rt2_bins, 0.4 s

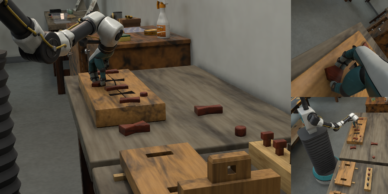R 606 -74 76, 4 -2 -100, 42 91 0, 34, tips 16 21 124, 24 69 125, 6 70 126, -10 43 56, -22 42 51. Base. Camera -753 -1164 443, 81 53 -24, 54 -84 -5

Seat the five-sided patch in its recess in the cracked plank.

0 129 128 128 128 128 128 203 127 121 129 129 131 129 128 131 129 128 128 128 128 128 128 128 128 128
